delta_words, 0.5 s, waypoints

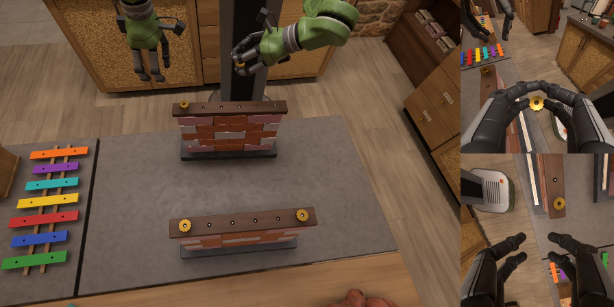R -176 449 485, 0 100 0, -9 0 -100, 34, tips 19 -25 147, 18 25 146, -18 26 147, -18 -26 147. L 31 459 543, -76 59 27, 33 -2 94, 0, tips 18 8 142, 18 -2 140, -18 -18 146, -18 17 145. Base. Camera 782, 2 88 48, 100 -2 0

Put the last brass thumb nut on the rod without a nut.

R away 1 open 1t500500500i500500500m500500500r500500500 L right 70 down 13 near 72 tipnear 1 ccw 20t500486491i500519488m500538478r500465480 B500500500
